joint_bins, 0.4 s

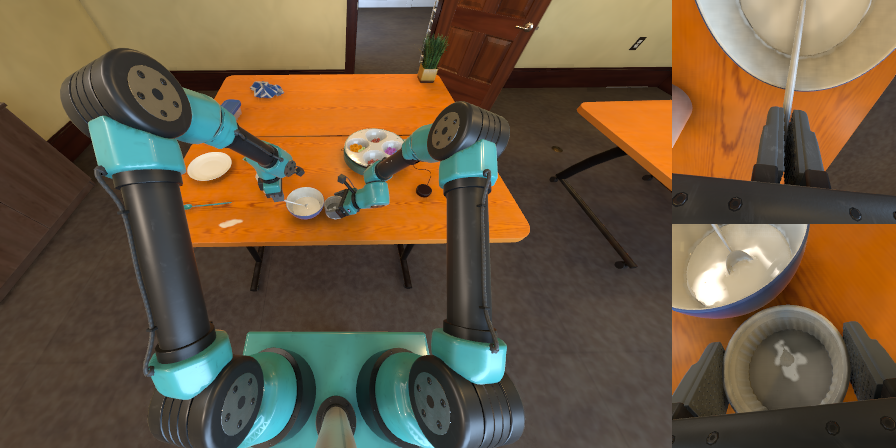R joints -4 59 95 79 31 37, 624 5 40, 25 78 -58, 95 -31 0, 89. L joints -5 42 110 -33 34 132, 609 217 104, 0 -4 -100, -99 -14 1, 6. Camera 42 0 750, 57 0 -82, 0 -100 0

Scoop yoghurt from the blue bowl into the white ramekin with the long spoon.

128 128 128 128 128 128 216 128 128 128 128 128 128 0
